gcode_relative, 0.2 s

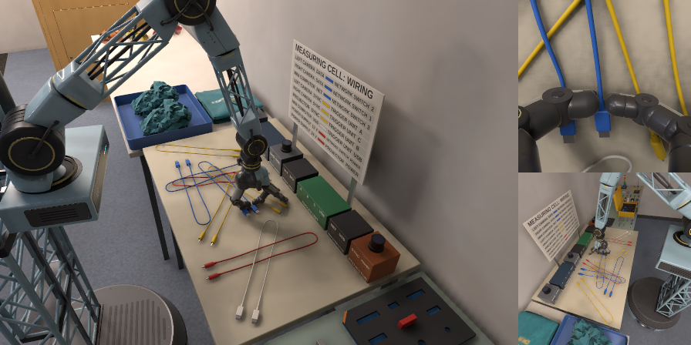R 618 95 5, 0 0 -100, 98 21 0, 4, tips 0 -17 156, 30 117 163, 0 11 157, -30 120 162. Base. Camera 413 -843 909, 19 76 -62, 97 -23 1

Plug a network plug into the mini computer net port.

G91 G1 X0.0 Y0.0 Z0.0 A0.0 B0.0 C0.0 S0.0
M100 (thumb) 0.0 1.0 -0.8
M100 (index) 0.0 -4.0 3.6
M100 (middle) 0.0 -2.4 -0.5
M100 (ring) 0.0 -4.8 4.1
